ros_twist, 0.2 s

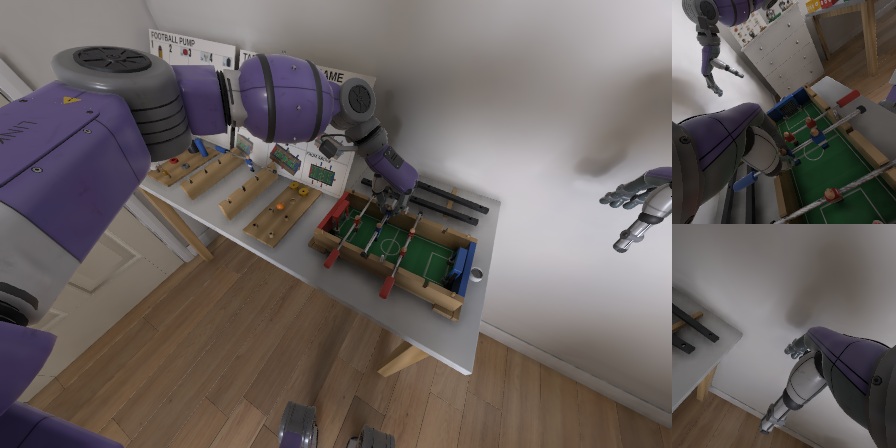R 539 -396 933, 0 0 -100, 96 -27 0, 96, tips 15 -12 123, 21 106 124, 4 106 125, -13 107 122. L 525 -14 873, -1 -6 -100, 27 96 -6, 0, tips 15 -36 124, 16 -56 126, 7 -44 63, -10 -43 56. Base. Head 14 52. Camera 179 18 1237, 60 15 -78, 25 -97 0

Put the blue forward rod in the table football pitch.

right_twist: {linear: {x: 0.000, y: 0.000, z: 0.000}, angular: {x: 0.00, y: 0.00, z: 0.00}}
right_gripper: {position: 0.096}
right_thumb: {thumb_x: 0.000, thumb_y: 0.000, thumb_z: 0.000}
right_index: {index_x: 0.000, index_y: 0.000, index_z: 0.000}
right_middle: {middle_x: 0.000, middle_y: 0.000, middle_z: 0.000}
right_ring: {ring_x: 0.000, ring_y: 0.000, ring_z: 0.000}
left_twist: {linear: {x: -0.001, y: -0.005, z: -0.075}, angular: {x: 0.00, y: 0.00, z: 0.00}}
left_gripper: {position: 0.000}
left_thumb: {thumb_x: 0.000, thumb_y: 0.000, thumb_z: 0.000}
left_index: {index_x: 0.000, index_y: 0.000, index_z: 0.000}
left_middle: {middle_x: 0.000, middle_y: 0.000, middle_z: 0.000}
left_ring: {ring_x: 0.000, ring_y: 0.000, ring_z: 0.000}
cmd_vel: {linear: {x: 0.000, y: 0.000}, angular: {z: 0.00}}
head: {pan: 0.00, tilt: 0.00}
